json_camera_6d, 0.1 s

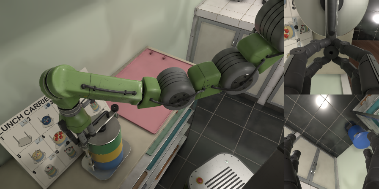R 689 -322 1227, 0 70 72, -99 8 -8, 126, tips 18 -74 147, 18 74 147, -18 74 147, -18 -74 147. L -197 145 708, 1 69 72, 83 40 -39, 3, tips 18 9 146, 18 -10 146, -18 -8 146, -18 8 146. Base. Camera 859, 0 -69 -72
{"right": {"position": [0.689, -0.322, 1.227], "rotation": [0.117, 0.714, -0.690, -0.993, 0.082, -0.084], "gripper": 0.126, "thumb": [0.018, -0.074, 0.147], "index": [0.018, 0.074, 0.147], "middle": [-0.018, 0.074, 0.147], "ring": [-0.018, -0.074, 0.147]}, "left": {"position": [-0.197, 0.145, 0.708], "rotation": [0.560, -0.599, 0.571, 0.828, 0.398, -0.394], "gripper": 0.003, "thumb": [0.018, 0.009, 0.146], "index": [0.018, -0.010, 0.146], "middle": [-0.018, -0.008, 0.146], "ring": [-0.018, 0.008, 0.146]}, "base": [0.000, 0.000, 0.000]}

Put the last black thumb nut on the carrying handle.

{"right": {"position": [0.689, -0.322, 1.227], "rotation": [0.117, 0.714, -0.690, -0.993, 0.082, -0.084], "gripper": 0.126, "thumb": [0.018, -0.074, 0.147], "index": [0.018, 0.074, 0.147], "middle": [-0.018, 0.074, 0.147], "ring": [-0.018, -0.074, 0.147]}, "left": {"position": [-0.197, 0.146, 0.710], "rotation": [0.561, -0.599, 0.571, 0.828, 0.398, -0.395], "gripper": 0.008, "thumb": [0.018, 0.013, 0.146], "index": [0.018, -0.014, 0.146], "middle": [-0.018, -0.012, 0.147], "ring": [-0.018, 0.012, 0.147]}, "base": [0.000, 0.000, 0.000]}
